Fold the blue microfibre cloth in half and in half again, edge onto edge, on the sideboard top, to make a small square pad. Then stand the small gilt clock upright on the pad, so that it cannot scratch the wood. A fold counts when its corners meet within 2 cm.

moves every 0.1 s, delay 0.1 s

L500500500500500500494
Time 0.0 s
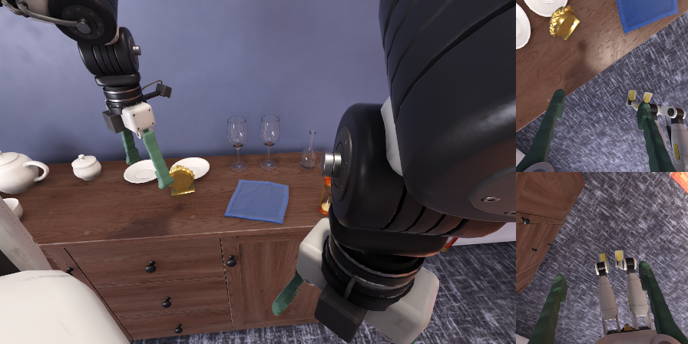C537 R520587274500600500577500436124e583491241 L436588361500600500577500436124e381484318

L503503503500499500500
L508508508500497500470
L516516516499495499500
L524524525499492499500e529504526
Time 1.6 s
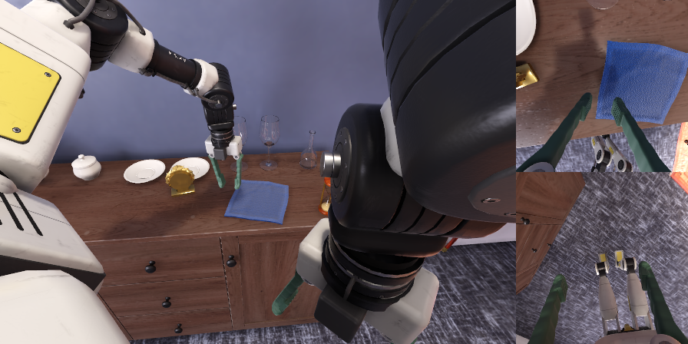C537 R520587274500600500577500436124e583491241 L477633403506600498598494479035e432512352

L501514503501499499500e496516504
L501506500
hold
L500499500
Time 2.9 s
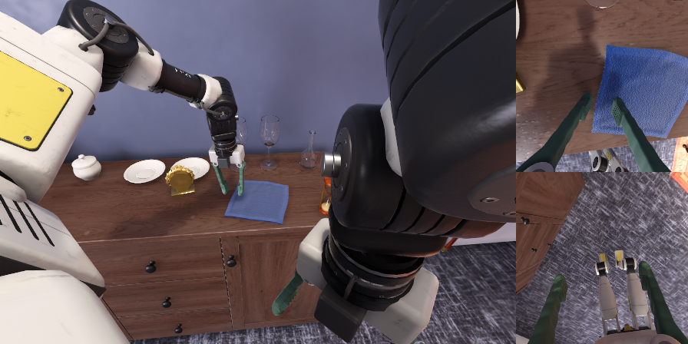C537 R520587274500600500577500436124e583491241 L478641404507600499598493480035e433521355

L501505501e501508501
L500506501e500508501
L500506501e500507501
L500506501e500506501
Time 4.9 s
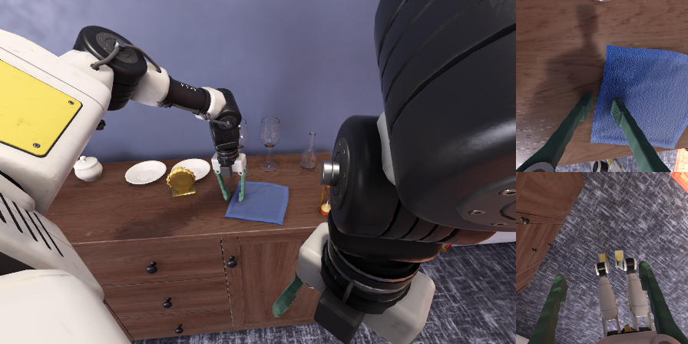C537 R520588275500600500577500436124e583492243 L479649405506600499598494481029e434530357

hold
hold
hold
hold
hold
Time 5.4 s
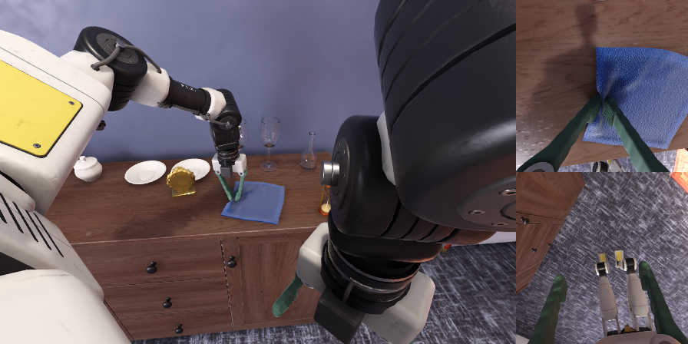C537 R520588274500600500577500436124e583492242 L479649405507600499598493480004e434530357

L501495500499500499500
L504488500
L511478499499500497500
L518471497499500496500
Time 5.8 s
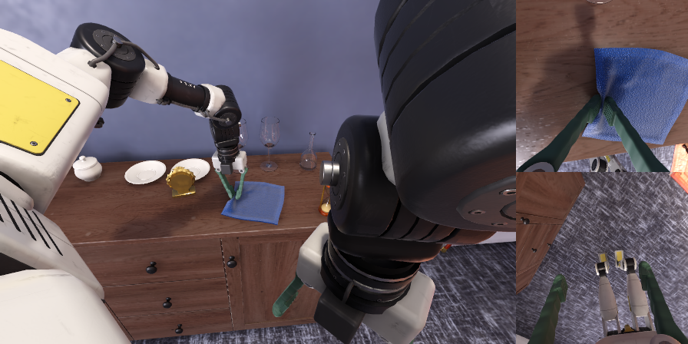C537 R520588274500600500577500436124e583492242 L480646405508600498598492481004e433528356

L528472496499500496500
L536480494499500496500
L540494494499500497500e516509502
L540506494499500497500
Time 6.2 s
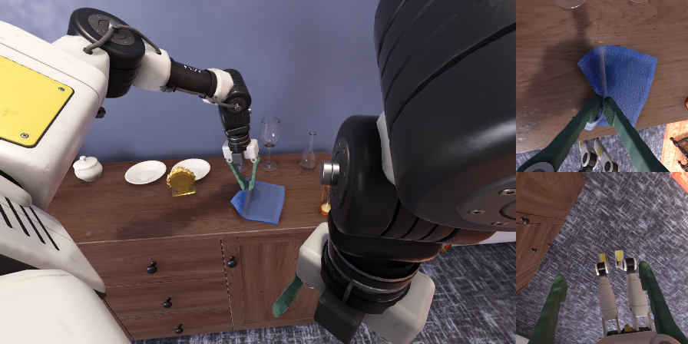C537 R520588274500600500577500436124e583492242 L493635403514599497597486481004e435523356

L534518495500500497500
L530521497
L519522497500500498500
L511515498500500499510
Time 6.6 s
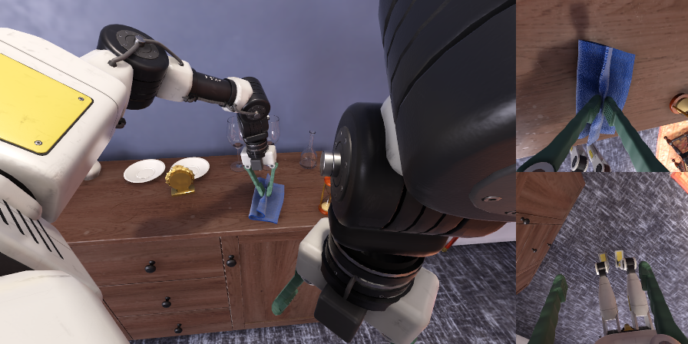C537 R520586274500600500577500436124e583491241 L507641400517599496597483481004e444529356

L504508499
hold
hold
hold
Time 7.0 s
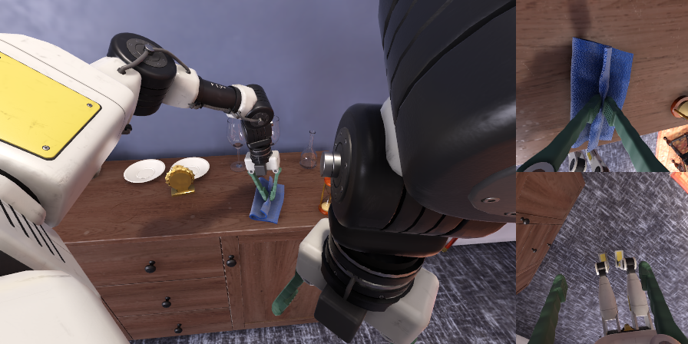C537 R520587274500600500577500436124e583491241 L508644400517598496597483481004e447532356

R500500500 L500500500
hold
hold
hold
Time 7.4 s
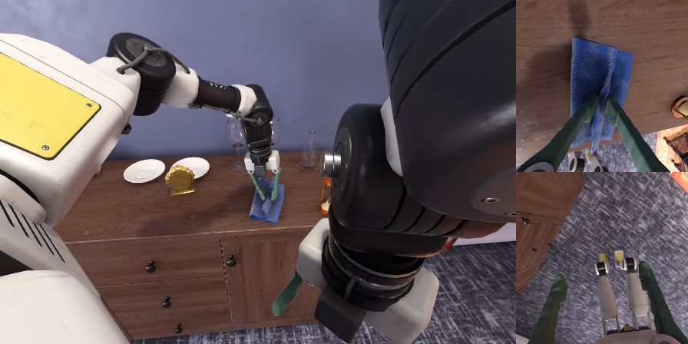C537 R520587274500600500577500436124e583491241 L508644400517598496597482481014e447532356

L503499499
L507498499500500500510
L509498499
L509498498500500500518
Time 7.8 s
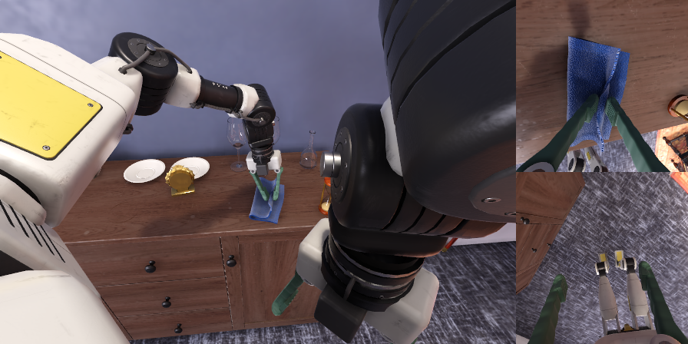C537 R520587274500600500577500436124e583491241 L510643400517598496597482481017e448532356

L509497498
L509496498
L508496499
L506497499e504503501
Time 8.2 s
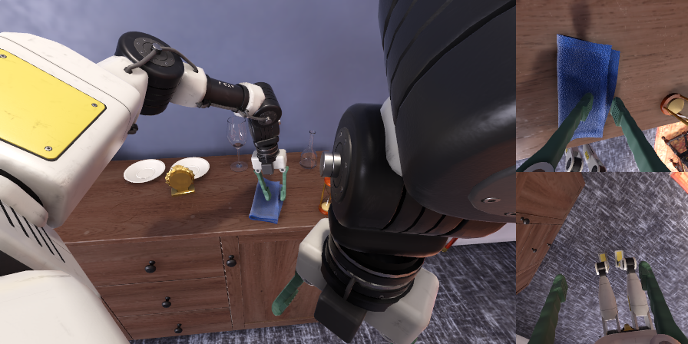C537 R520587274500600500577500436124e583491241 L514642399517598496597482481032e451531355

hold
L500500500
hold
hold
L501500507500500500514e504510500
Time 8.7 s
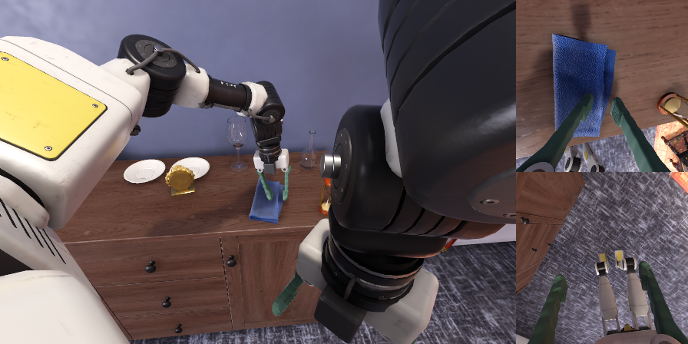C537 R520587274500600500577500436124e583491241 L515641399517598496597482481032e452532355

L503500512501500500500e505523500
L502502510e506529501
L499502505500500501500e504520499
hold
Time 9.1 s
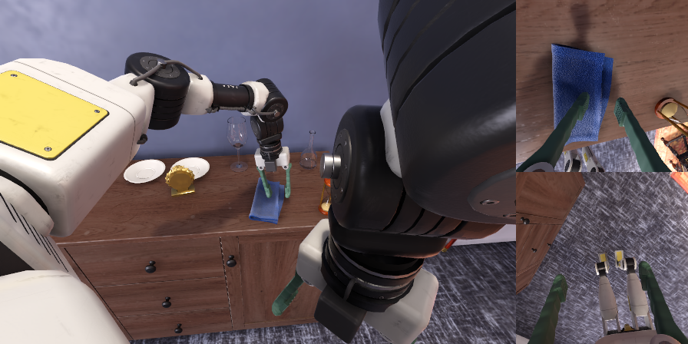C537 R520587274500600500577500436124e583491242 L516642402517598497597482481046e453540355

L500499499500500500500
hold
L500500500
hold
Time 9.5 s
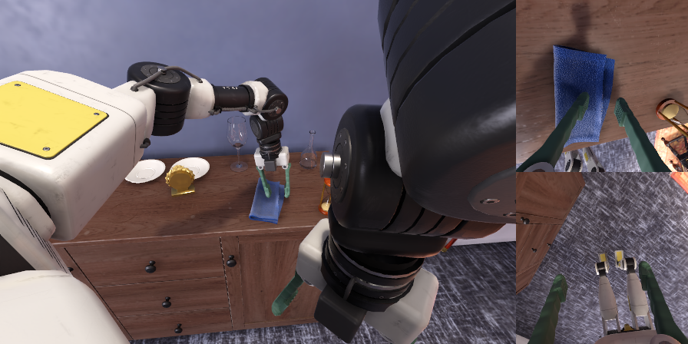C537 R520587274500600500577500436124e583491242 L516641402517598497597483481046e453542355

hold
hold
L501501505504499499500
L502503510508498499500
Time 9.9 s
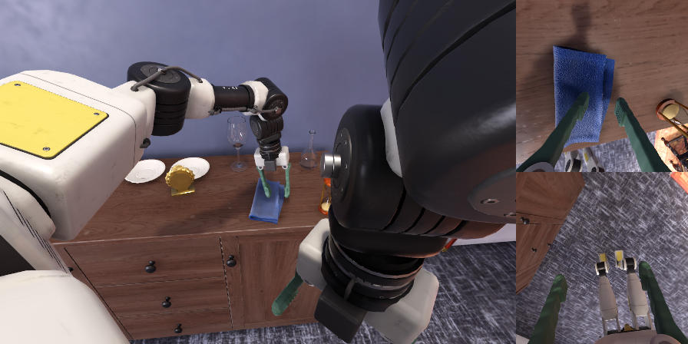C537 R520587274500600500577500436124e583491242 L516642403517598497597483481046e453542355

L501505512509498498500
L503505511509499498500
L502505507506499499500
L502504502
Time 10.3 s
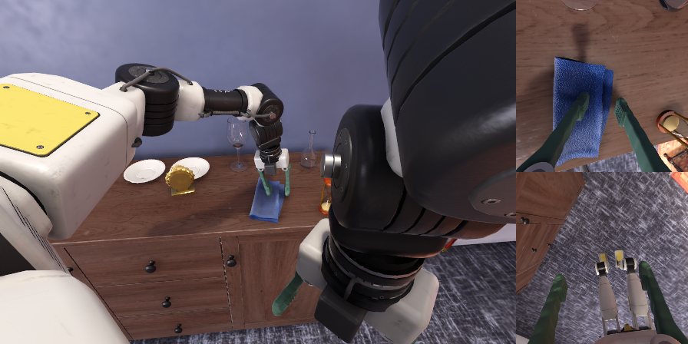C537 R520587274500600500577500436124e583491241 L517644407519598510597483481046e448542356

L503503499
L506502497
L508502496
L508501497
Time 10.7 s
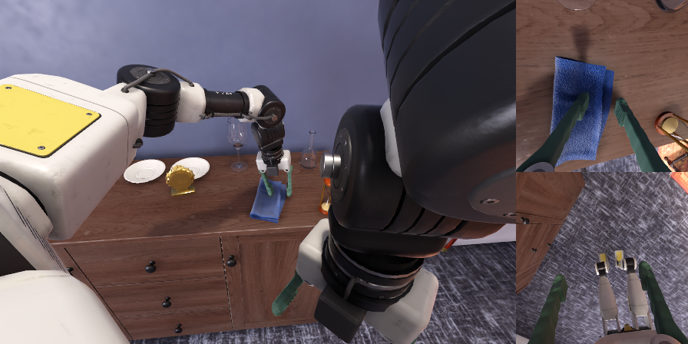C537 R520587274500600500577500436124e583491242 L518644407519597511597483481046e448543356

L505499498
L502496499
L501493499
L500491500
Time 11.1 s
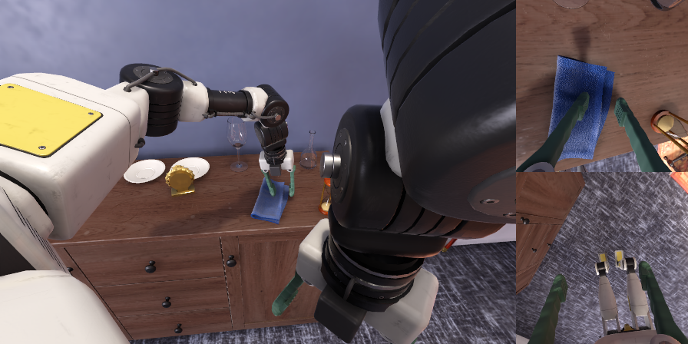C537 R520587274500600500577500436124e583491241 L520643406519598511597483481046e450542356

L500493500
hold
hold
hold
L497503493501502502492
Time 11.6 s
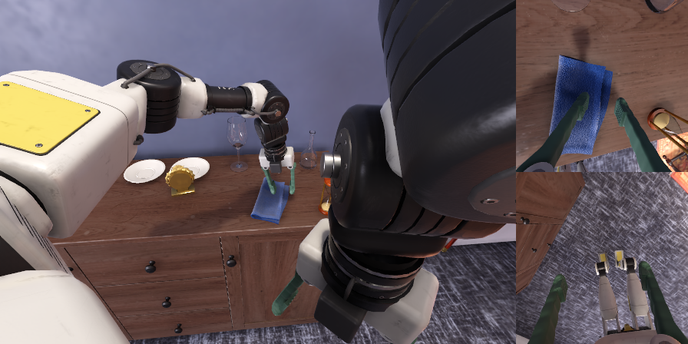C537 R520587274500600500577500436124e583491242 L520641406519597511597483481046e449541356

L495506487502504504490
L495508487502504504500
L496509491501502504500
L497508496
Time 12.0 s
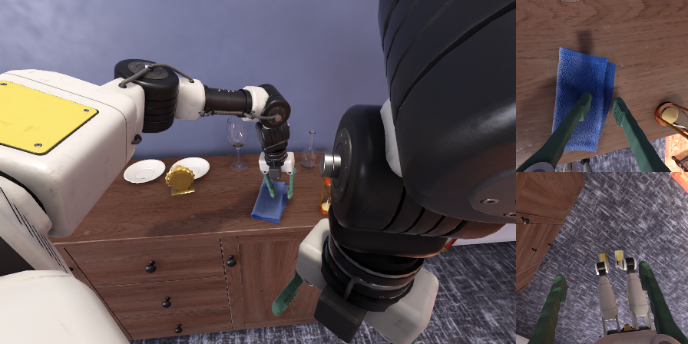C537 R520587274500600500577500436124e583491242 L519643402516598512596487477036e448541356

L499505498500500501489
L497502500
L496501501499500500484
L495501501
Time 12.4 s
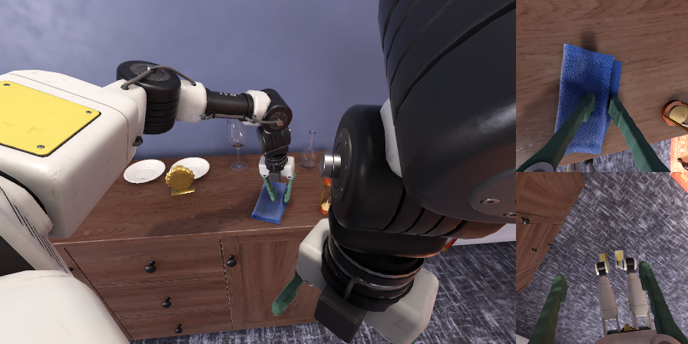C537 R520587274500600500577500436124e583491242 L517645401513598513597490476025e449541356

L494502501500500500491
L494501501500500500494
L495500501
L497500501
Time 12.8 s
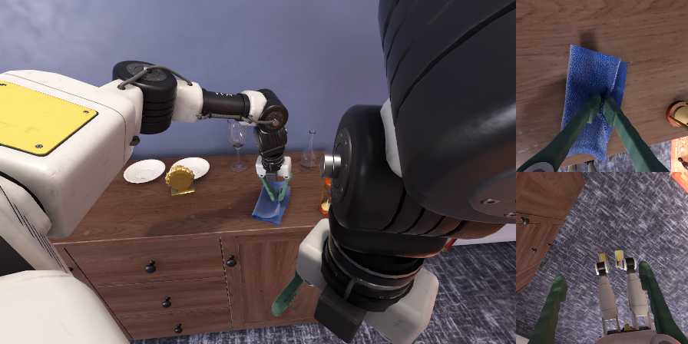C537 R520587274500600500577500436124e583491241 L515645401514598512597490476005e447541356

hold
hold
hold
L500495500
L501490499501501501500
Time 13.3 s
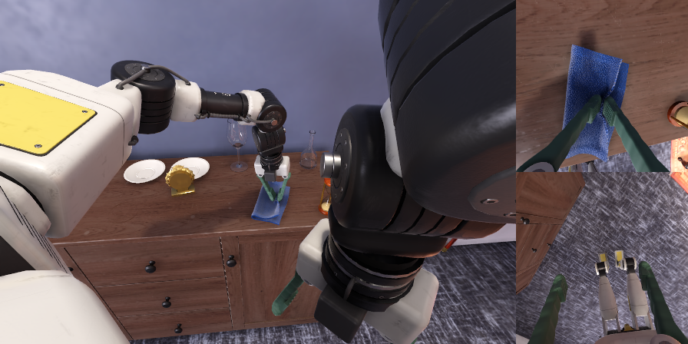C537 R520587274500600500577500436124e583491242 L514645402514598512597490476005e446541356

L504491498501502502500
L506495496501503502500
L506500496501502503500
L505503497501501503500
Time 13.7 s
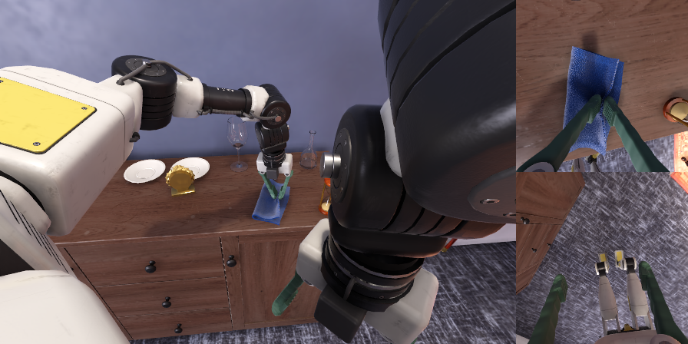C537 R520587274500600500577500436124e583491242 L516642401512598513596492474005e448539356

L503505499
L501505500
hold
hold
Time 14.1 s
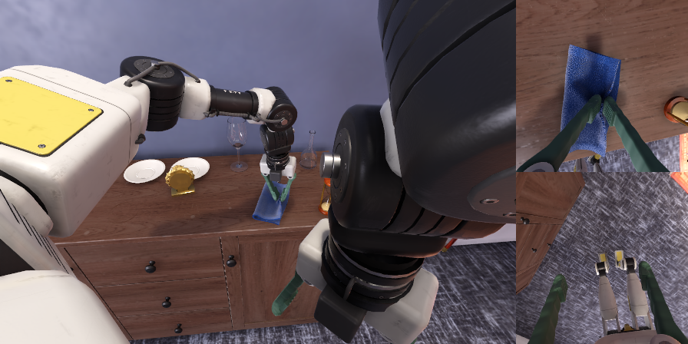C537 R520587274500600500577500436124e583491242 L517644400509599514596495473005e451540356

hold
hold
L500500501499501500509
L501500500
L504500499499501499500
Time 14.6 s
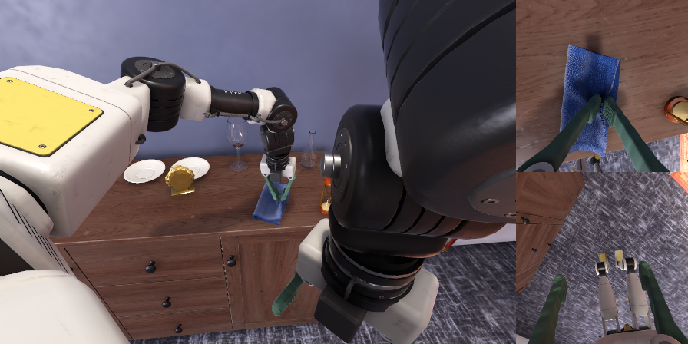C537 R520587274500600500577500436124e583491242 L517644400509599513596495472005e451540356

L506499498500500498517
L508498498500500496500
L509498497499500495510
L508498498499500495500
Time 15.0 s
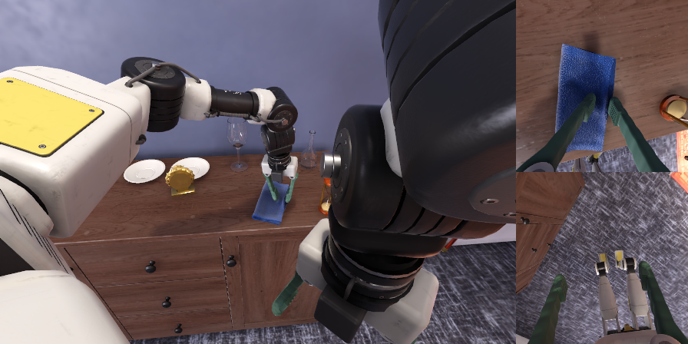C537 R520587274500600500577500436124e583491242 L519643400512598513596492472024e451540356

L507498498499500496500
L507497498499500496500e494504501
L507495498
L504497499
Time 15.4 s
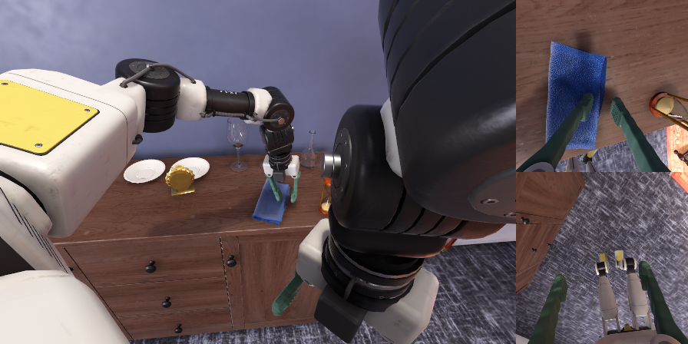C537 R520587274500600500577500436124e583491242 L523642399519598511595485472032e448541356

L502499499500500499500
L500500500
hold
L500499500
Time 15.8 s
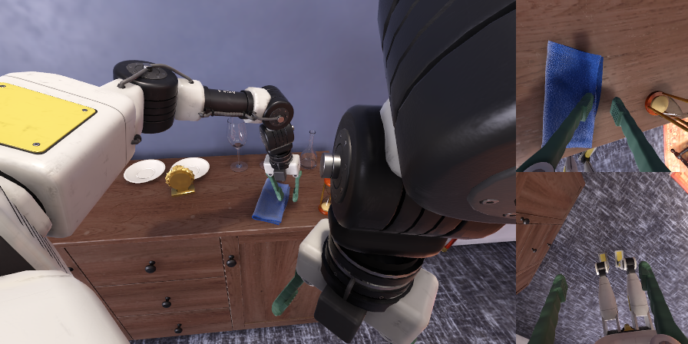C537 R520587274500600500577500436124e583491242 L524642398520597511595484472032e448541356

L500494500
L500487499500502501500
L497482496500509502500
L493482492500516503500
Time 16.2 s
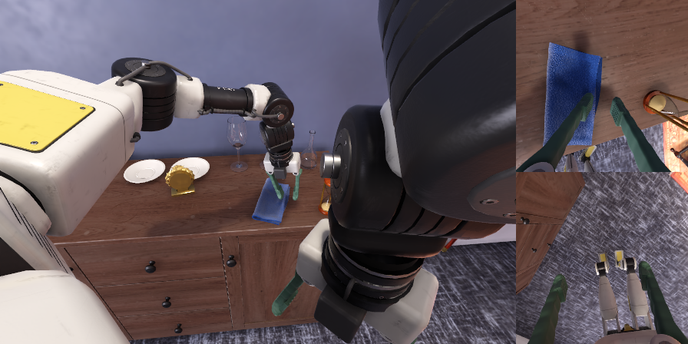C537 R520587274500600500577500436124e583491241 L524639398520597511594484471032e448539356

L488488488501525505500
L485495485502532507503
L484498484503535507500
L485498484504535506500e492492501
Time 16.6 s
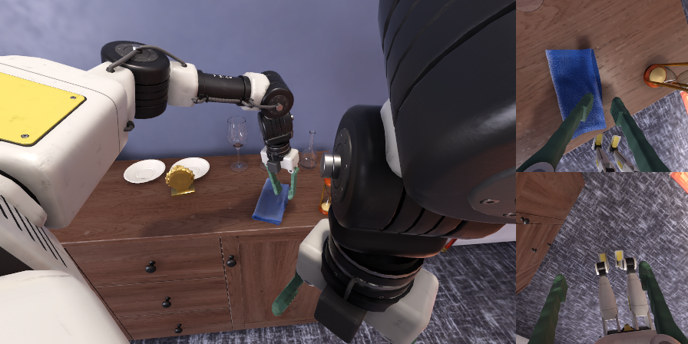C537 R520587274500600500577500436124e583491242 L519634393516598506580491440032e446533356

L485498483504535506500e491492499
L485499484505535505500
L484499484506535504500
L484499484506535504500
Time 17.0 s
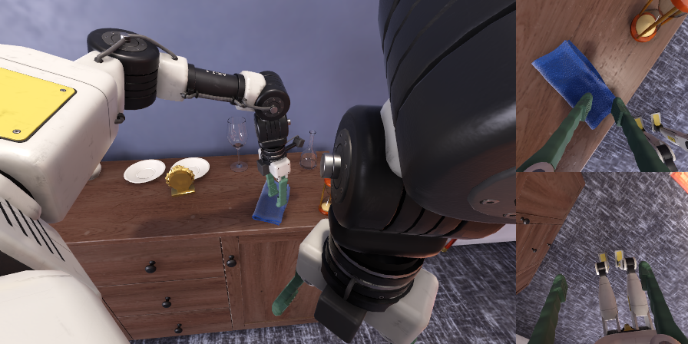C537 R520587274500600500577500436124e583491242 L513633386511599506539502408035e441529356

L485499485506534503500
L487501486506532502500
L490509489505525501500
L494516492503516501500e490508502
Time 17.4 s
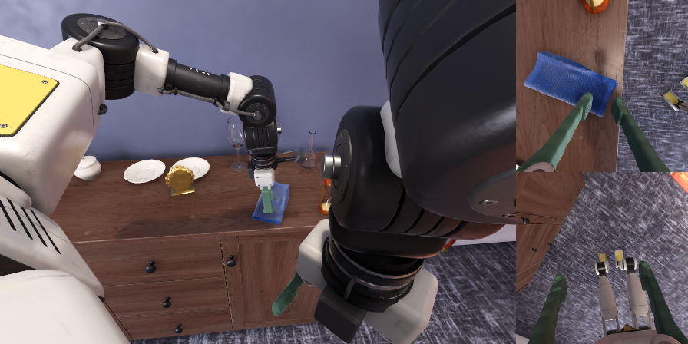C537 R520587274500600500577500436124e583491242 L506633380511599511489512401035e434524356

L497518496501508500500
L499514500
L500508501500500500500
hold
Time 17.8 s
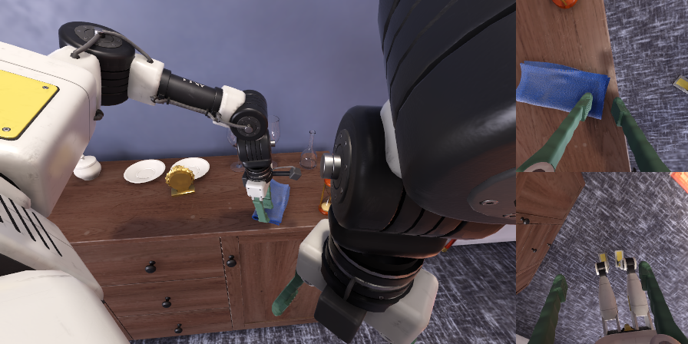C537 R520587274500600500577500436124e583491241 L505639378513599512474515405035e432528356

hold
hold
hold
L501502500
L502504500
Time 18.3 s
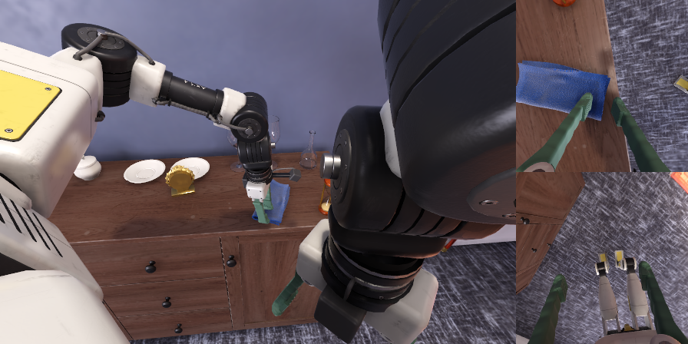C537 R520587274500600500577500436124e583491242 L505640378512599512474515405035e432528356

L502505500
L503505501
L503505501
L502505500
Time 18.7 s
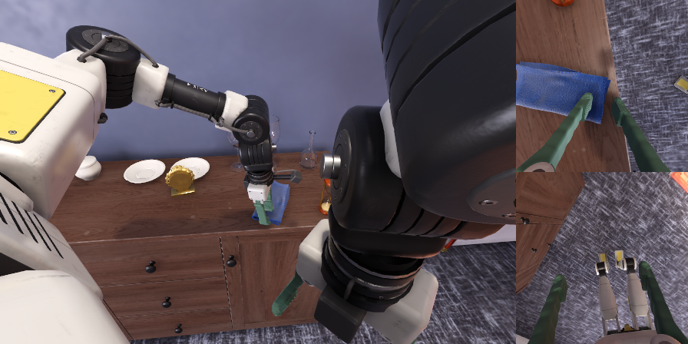C537 R520587274500600500577500436124e583491242 L506642378512599512474515405035e434529356

L501506500
L500506500
L500506500
L500505500
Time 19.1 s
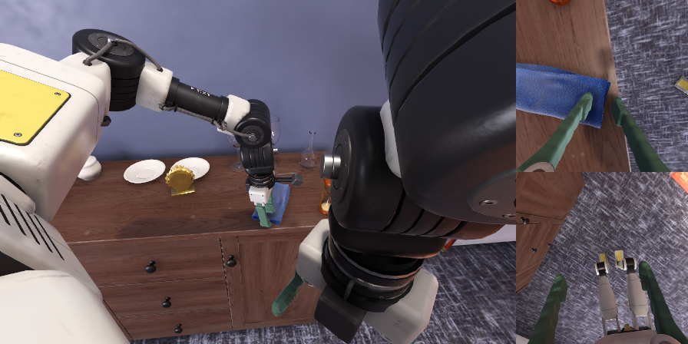C537 R520587274500600500577500436124e583491242 L506645378512599512474515405035e435530357

L500505500
L501505500
L500500500
hold
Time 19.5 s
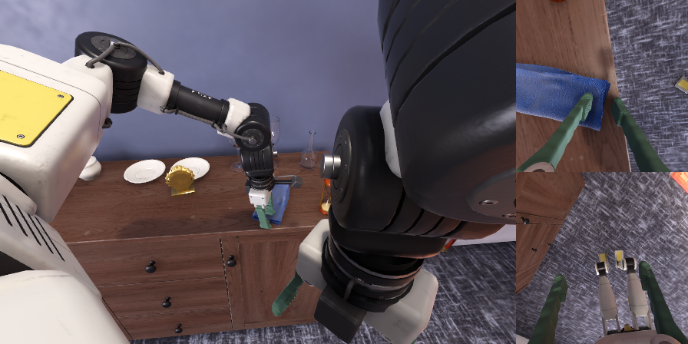C537 R520587274500600500577500436124e583491242 L506646378512599512474515405034e435531357

hold
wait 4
L501502500
L500503500500500500465
hold
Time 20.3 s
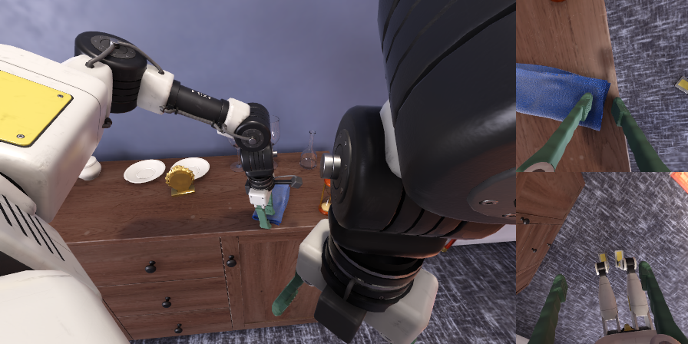C537 R520587274500600500577500436124e583491242 L506646378512599512474515405035e435531357

hold
L501503501
hold
hold
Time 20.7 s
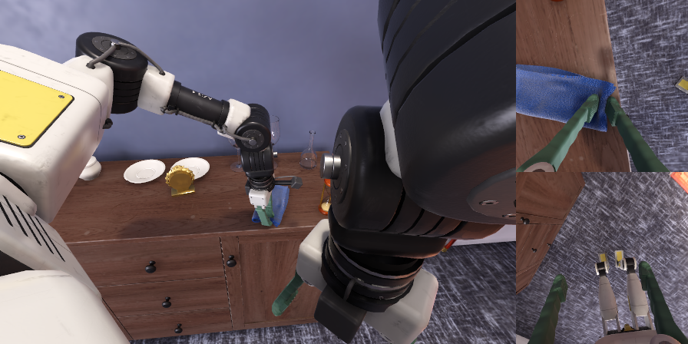C537 R520587274500600500577500436124e583491242 L506647378512599512474515405008e435531357

hold
hold
hold
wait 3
L500495502499500499500
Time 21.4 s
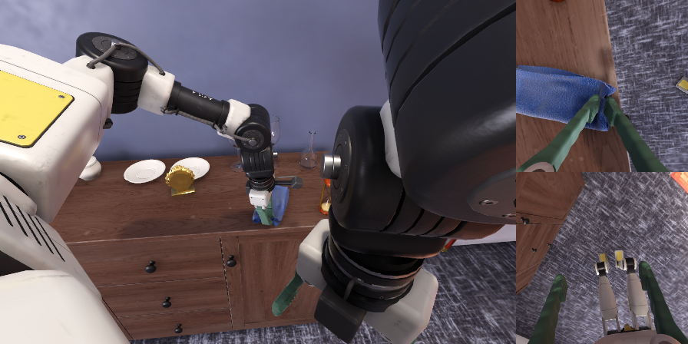C537 R520587274500600500577500436124e583491242 L506647378512598512474515405007e435531357

L501487505499500498500
L503475512500500497500
L504468519500500496500
L507470528499501495500
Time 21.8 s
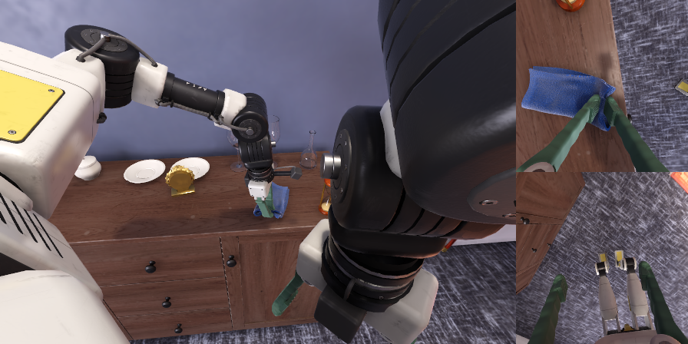C537 R520587274500600500577500436124e583491242 L507639382516598512474516405007e433529356

L509478536499501494500
L511491541500500495500
L511503542500500496500
L510515539
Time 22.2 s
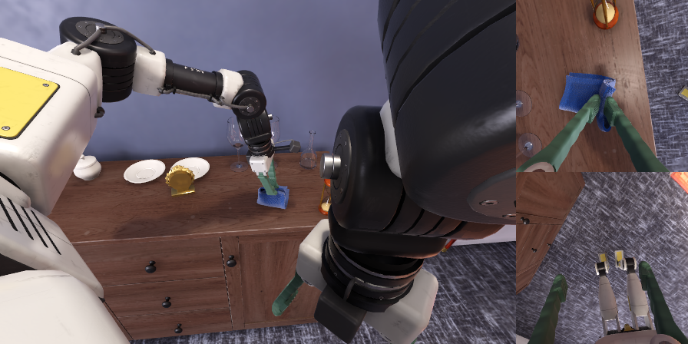C537 R520587274500600500577500436124e583491242 L511632397523597510475516405006e433526356

L509521533
L505521523501499500500
L503516514
L501508506
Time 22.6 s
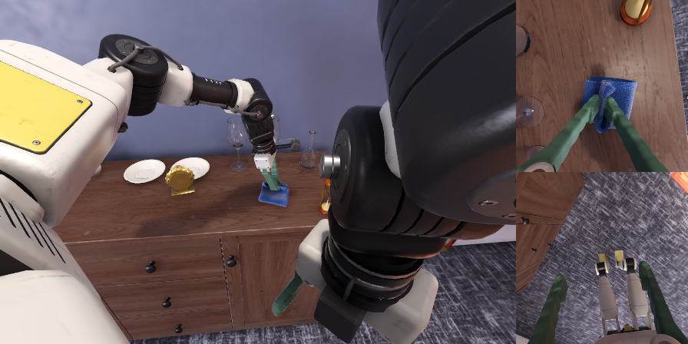C537 R520587274500600500577500436124e583491241 L514640410524597510475516404006e444532356

hold
hold
L500501500
L500501500
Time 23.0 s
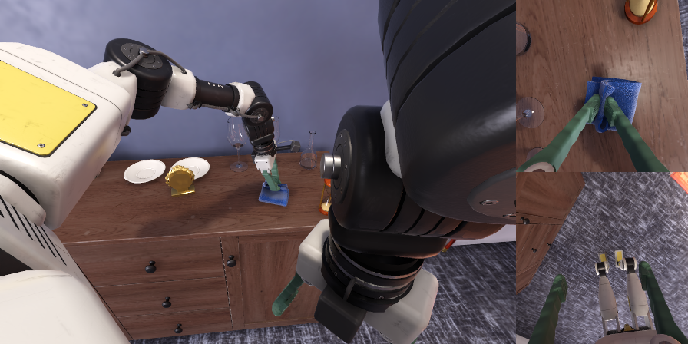C537 R520587274500600500577500436124e583491242 L514641411524596511476517404006e445534356

hold
hold
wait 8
L501501502
L502501504500500500510
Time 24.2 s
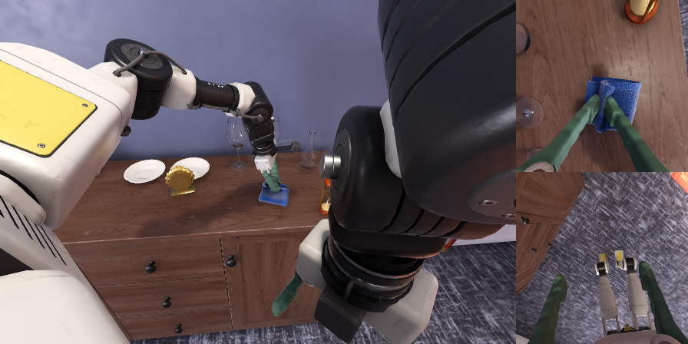C537 R520587274500600500577500436124e583491242 L514641411524596510476517404006e445534356

L501501503500500500507
hold
hold
hold
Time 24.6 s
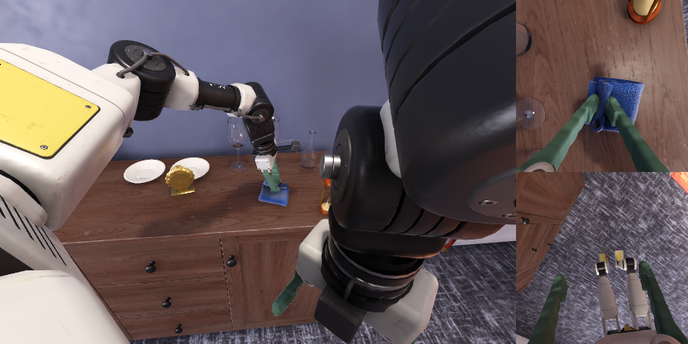C537 R520587274500600500577500436124e583491242 L515641412524596510476516404014e446534356

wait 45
L500500501
L501500503
L502500505500500500509
L502500507
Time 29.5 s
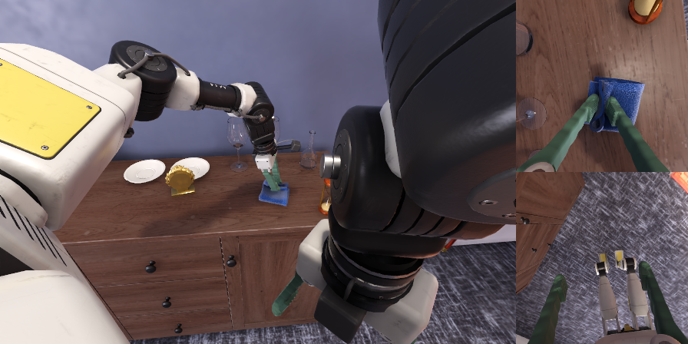C537 R520587274500600500577500436124e583491242 L515641412524596510476516404014e447535356

L502500508500500500516
L502499508
L502499508
L502499508
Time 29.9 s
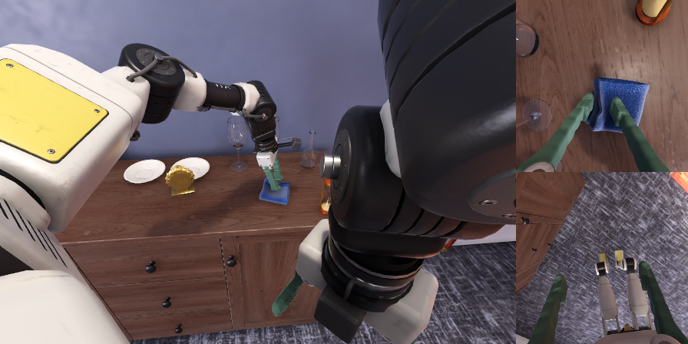C537 R520587274500600500577500436124e583491242 L516641416524596510476516404030e450536356

L502498507
hold
hold
hold
